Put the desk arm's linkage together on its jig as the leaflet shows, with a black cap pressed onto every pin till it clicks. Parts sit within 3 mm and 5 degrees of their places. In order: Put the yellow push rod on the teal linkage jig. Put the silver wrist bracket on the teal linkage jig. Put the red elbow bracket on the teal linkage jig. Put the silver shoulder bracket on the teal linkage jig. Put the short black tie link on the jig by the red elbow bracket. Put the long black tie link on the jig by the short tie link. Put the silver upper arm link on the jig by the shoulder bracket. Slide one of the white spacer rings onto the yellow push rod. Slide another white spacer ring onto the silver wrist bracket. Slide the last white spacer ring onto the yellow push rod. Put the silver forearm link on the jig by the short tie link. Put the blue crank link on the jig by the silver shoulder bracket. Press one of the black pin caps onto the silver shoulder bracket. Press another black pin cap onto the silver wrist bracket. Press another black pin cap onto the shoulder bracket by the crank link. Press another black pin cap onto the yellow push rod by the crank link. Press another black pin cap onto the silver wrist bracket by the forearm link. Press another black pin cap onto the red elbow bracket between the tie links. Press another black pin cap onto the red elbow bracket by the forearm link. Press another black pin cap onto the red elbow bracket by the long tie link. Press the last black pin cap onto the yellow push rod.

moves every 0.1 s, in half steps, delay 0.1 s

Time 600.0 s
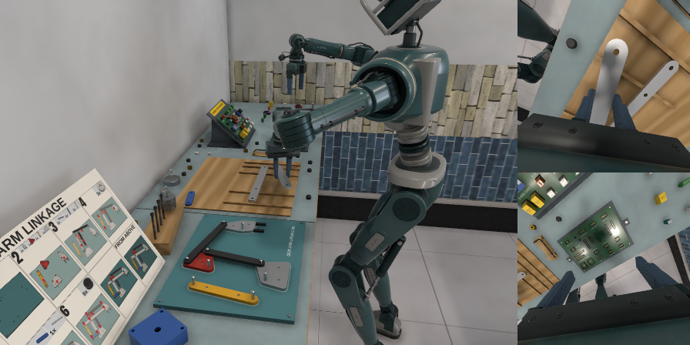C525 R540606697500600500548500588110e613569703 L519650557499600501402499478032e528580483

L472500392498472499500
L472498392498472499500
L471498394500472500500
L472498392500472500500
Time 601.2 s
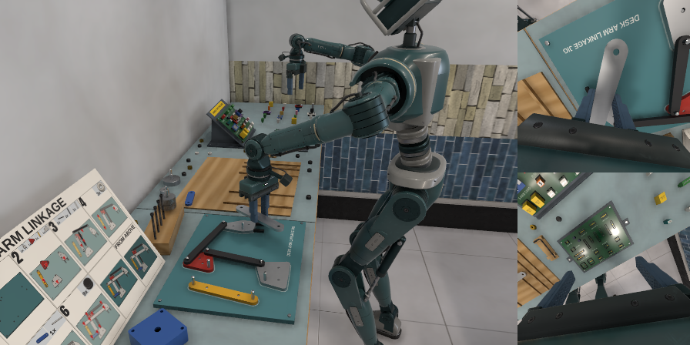C525 R540606697500600500548500588110e613569703 L499650488499600500434500425032e561563458

L472498392500472500500
L472498392500472500500
L472500395499472502500
L471500400497474500500
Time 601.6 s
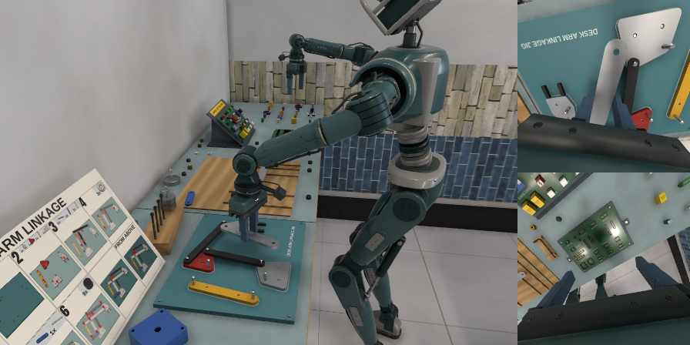C525 R540606697500600500548500588110e613569703 L493650465499600500451500413032e561563458

L473502404498476499500
L478504414500478500500
L483506431499482502500
L489504461499490502500
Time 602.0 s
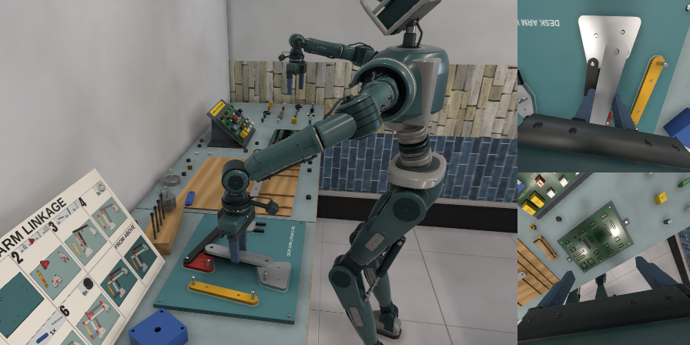C525 R540606697500600501548500588110e613569703 L487651446500600500466500406032e555566460

L495502486
hold
hold
L500506500
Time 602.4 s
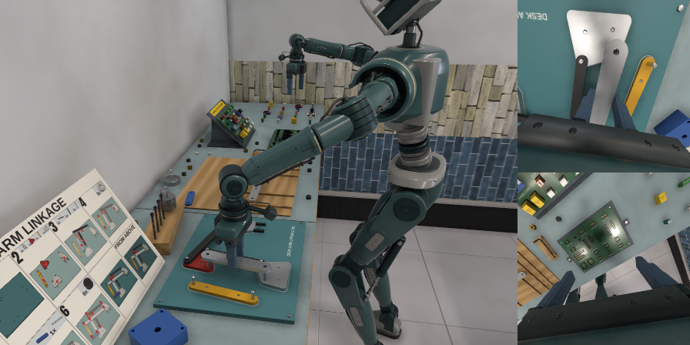C525 R540606697500600501548500588110e613569703 L487652444499600500467499406032e554566460

L501510498
L501514498
L501514498
L500518500
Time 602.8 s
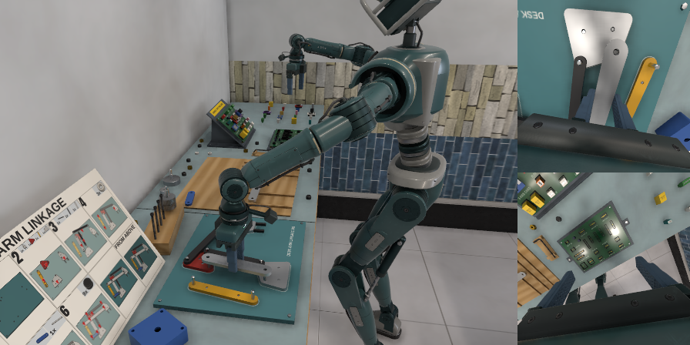C525 R540606697500600501548500588110e613569703 L487655444499600500467499406032e553567461

L500520500
L500522500
L500522500
L500512500
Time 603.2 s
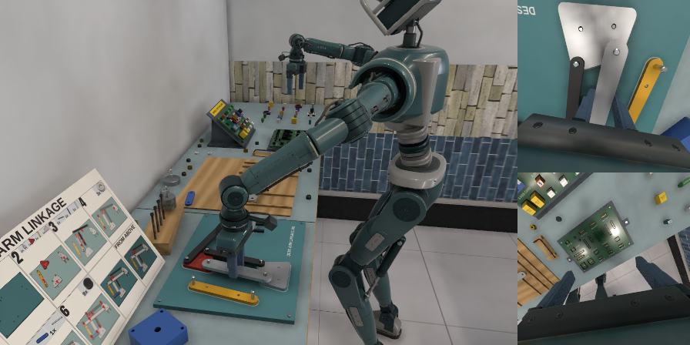C525 R540606697500600501548500588110e613569703 L487659444500600500467500406032e551568462

hold
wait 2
L500502500500500500515
L500502500500500500509
hold
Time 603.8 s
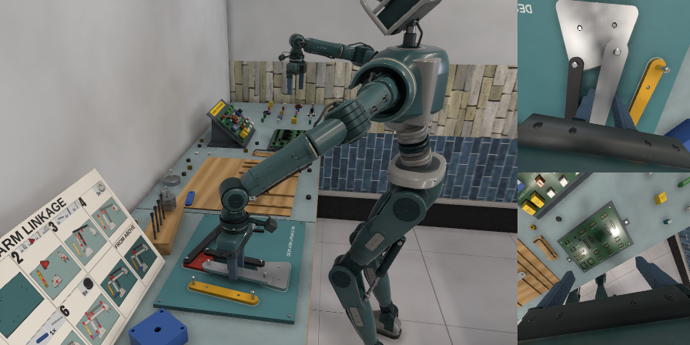C525 R540606697500600500548500588110e613569703 L487660444500600500467500406041e551568462

hold
L500496500
L500480500
L500460500500500500491
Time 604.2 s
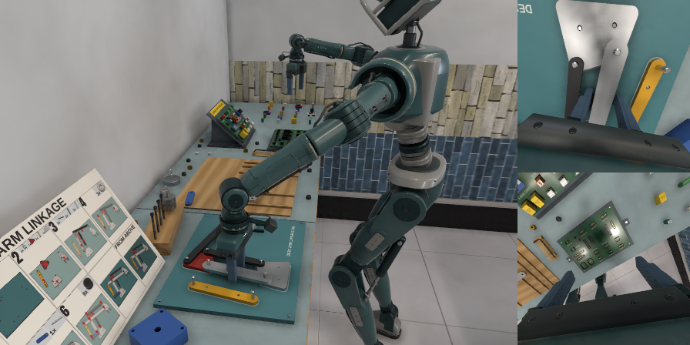C525 R540606697500600501548500588110e613569703 L487658444500600500467499406041e552568462

L500448500
L500448500
L500468500e515500491
L500490500
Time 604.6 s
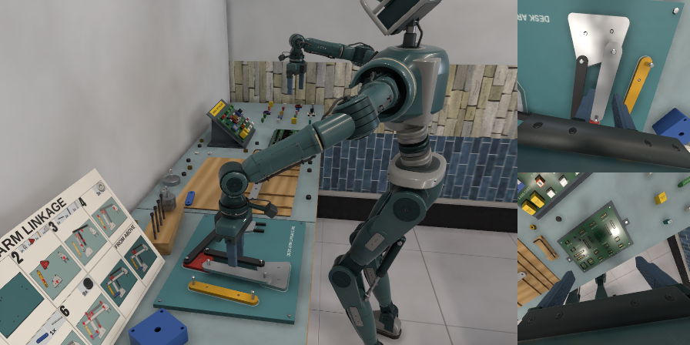C525 R540606697500600501548500588110e613569703 L487648444499600499467499406032e556566460

hold
hold
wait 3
L499502502
hold
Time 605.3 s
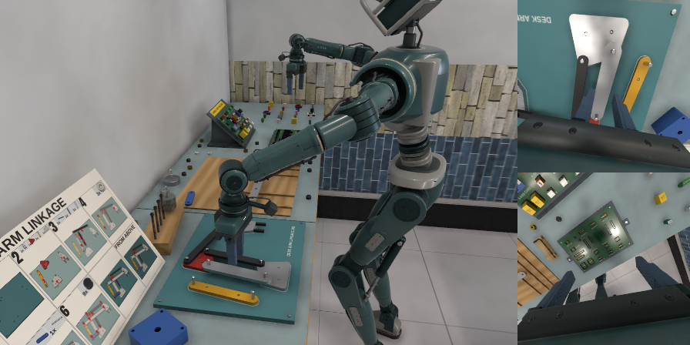C525 R540606697500600501548500588110e613569703 L487649444499600500467499406032e556566460

hold
hold
B501499495
B503495482
B505490465
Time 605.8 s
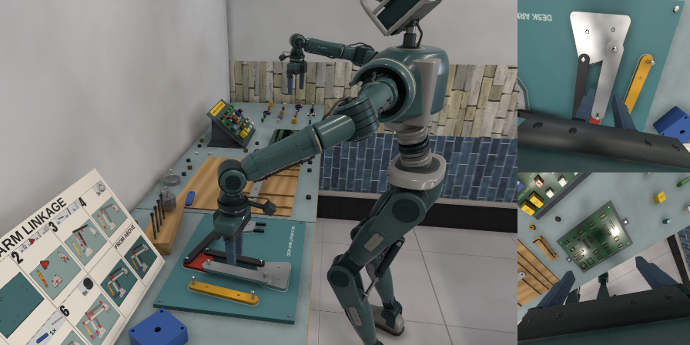C525 R542606699500600501550499587110e616569704 L484649448499600500465500406032e553566462

B507485449
B508482440
B508481437
B508482441
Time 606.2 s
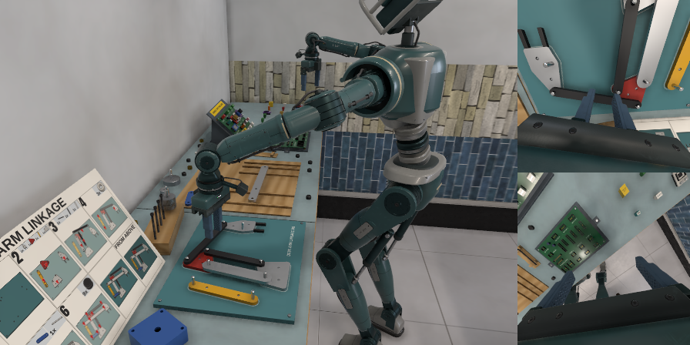C525 R565606720500600501564500577110e638569712 L466649482499600500450499413032e536566484

L501500498 B507486451
B504491466
B502496484
B502497489
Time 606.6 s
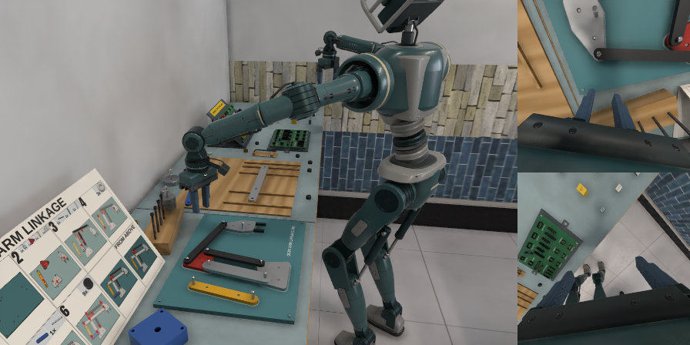C525 R582606731500600500572500570110e654569714 L457649505499600499441499419032e527566499

B505495477
B509490459
B512486445
B514484438
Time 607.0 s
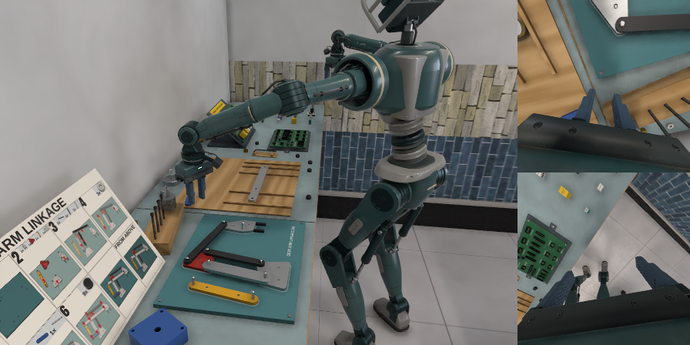C525 R598606740500600501579500562110e667569716 L449649528499600500433500426032e519566515

B513484437
B512486444
B509490457
B506494474
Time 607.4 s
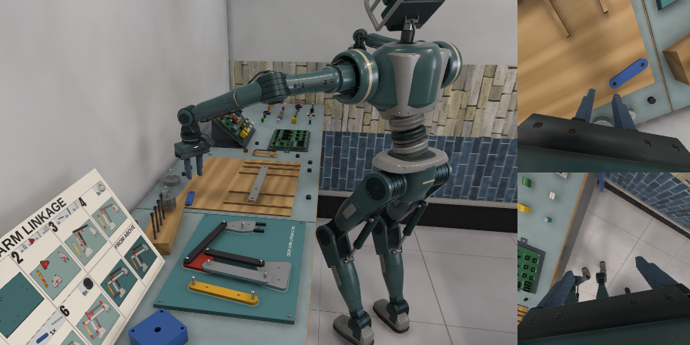C525 R624606751500600500588500548110e689569716 L443648567499600500421499438032e509566542

B503498488
B504498486
B508495470
B513492452
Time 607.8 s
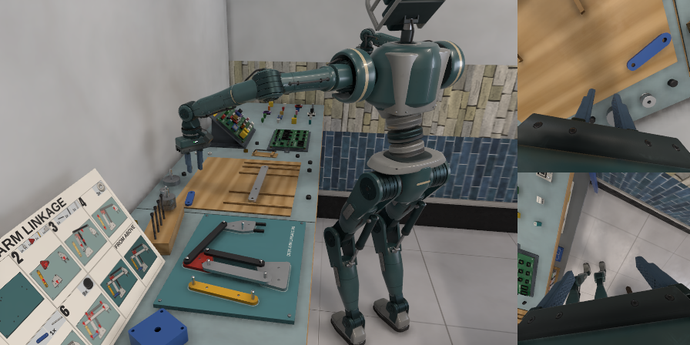C525 R633606753500600501590499543110e696569715 L441649580499600500418500443032e506566552

B516490441
B517489437
B517489440
B514491449
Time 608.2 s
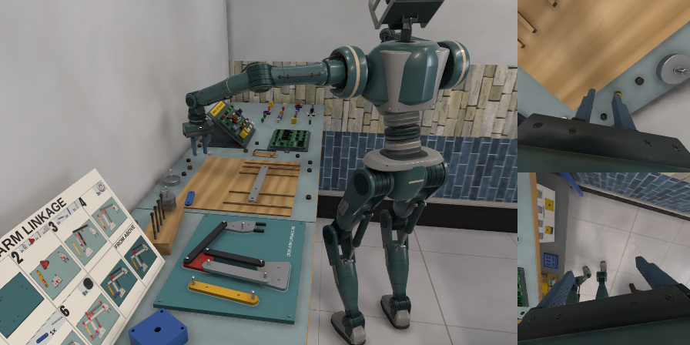C525 R661606759500600501597500526110e716569709 L442649623499600500409499459032e500566583

B510494463
B505497481
hold
hold
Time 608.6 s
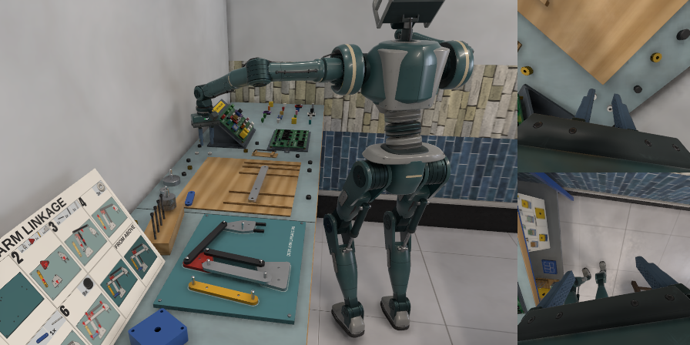C525 R673606759500600501598500519110e724569706 L444649640499600500406499465032e500566596

hold
hold
hold
hold
L494500498500510500500
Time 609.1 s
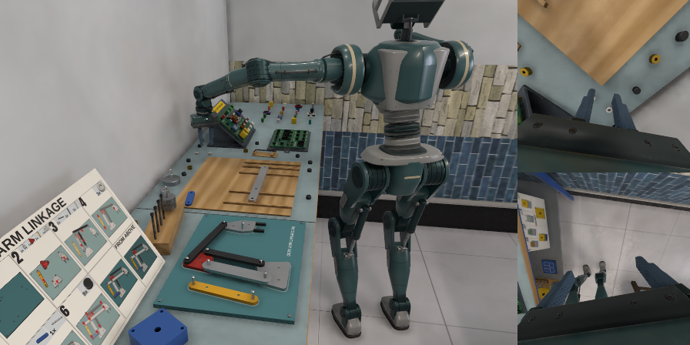C525 R672606759500600501598500519110e723569706 L444649639499600500406499465032e500566596

L485500496498524499500
L475502496496542499500
L470502497494556498500
L467502500494562501500
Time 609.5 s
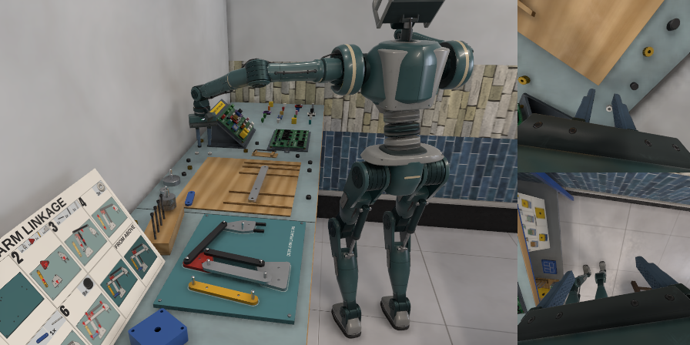C525 R672606759500600501598500519110e723569706 L440649638500600498401499487032e498568601

L470502502494564501500
L474502505493566502500
L475502509493566502500
L477502513495566504500
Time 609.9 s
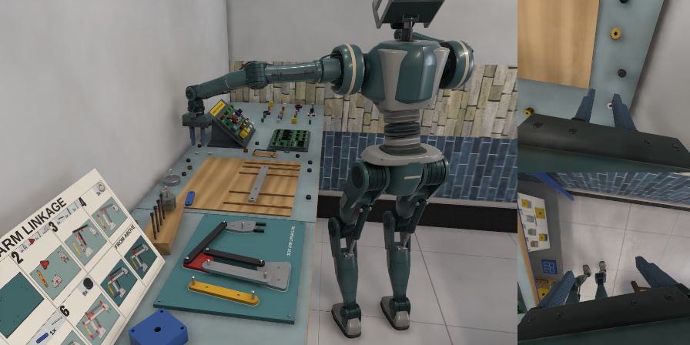C525 R672606759500600501598500519110e723569706 L434649639497600494406500535032e497571608

L482502517495566504500
L487502520495566504500
L489502524496566505500
L491504528495566506500
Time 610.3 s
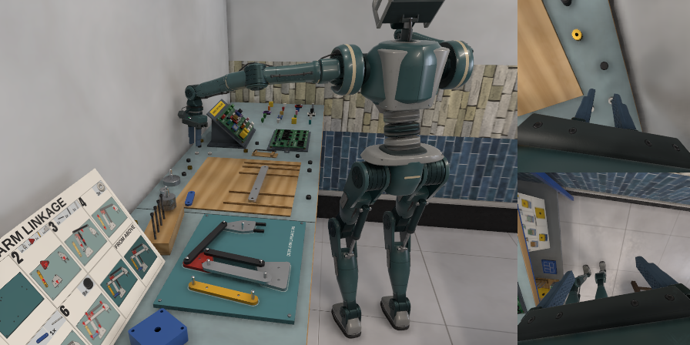C525 R672606759500600501598500519110e723569706 L430650643492599493434500575032e497573611

L495508529495566506500
L500514536498566506500
L503520535499560507500
L503534525499540504500
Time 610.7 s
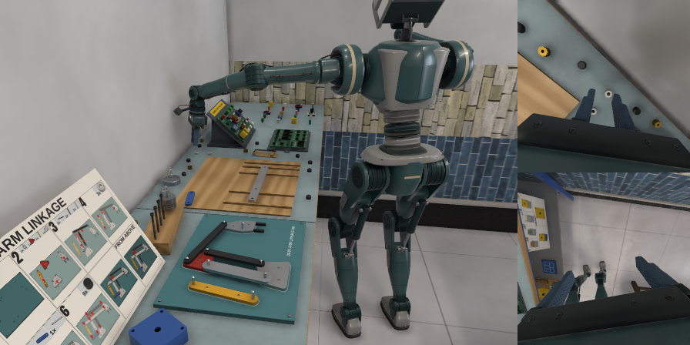C525 R672606759500600501598500519110e723569706 L430652650484599496477500597032e497573611

L501544511499518502500
L499532504500506500500
L498512499
hold
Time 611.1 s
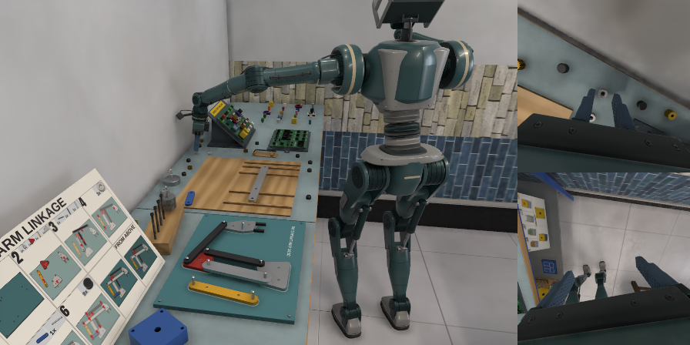C525 R672606759500600501598500519110e723569706 L430659652483598498491500600032e497576614

hold
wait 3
L501498498
hold
hold
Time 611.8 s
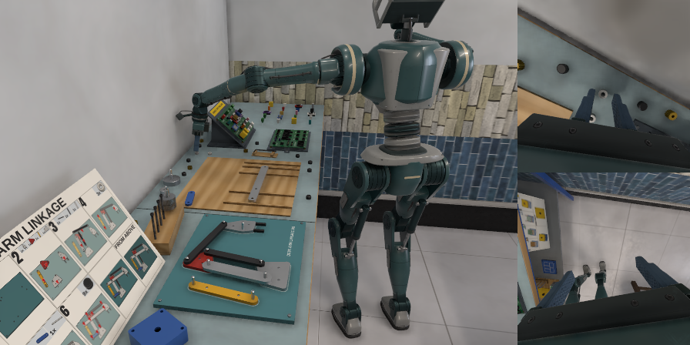C525 R672606759500600501598500519110e723569706 L430659652482598498490500600032e497575614

hold
L499512502
L497524500
L498528499
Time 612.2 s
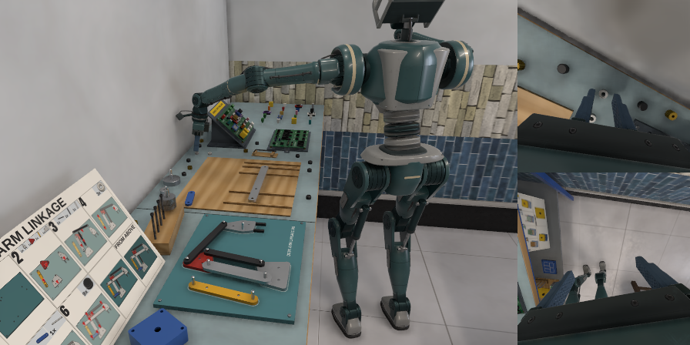C525 R672606759500600501598500519110e723569706 L430660652483598498490500600032e497577615

L498524499502500501478
L500516500
hold
hold
